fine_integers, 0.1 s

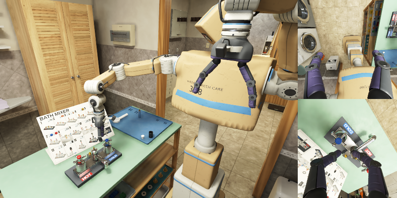R 396 -465 175, 0 -1 -100, 71 71 -1, 28, tips 0 -24 145, 0 21 144. L 386 120 591, 1 0 -100, 0 -100 0, 126, tips 0 75 146, 0 -74 147. Base. Camera 832 220 759, -72 -57 -40, -62 78 1
39570,-46473,17528,12010,28976,-189,2764,0,-2374,14473,0,2050,14425,38576,11972,59092,31407,-32,216,12610,0,7455,14602,0,-7407,14654,0,0,0

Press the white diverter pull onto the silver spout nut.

34120,-45737,16421,11407,29303,-107,3751,0,-2663,14574,0,2743,14696,38543,11995,59093,31407,-26,208,12610,0,7455,14602,0,-7407,14654,21,-2,-1
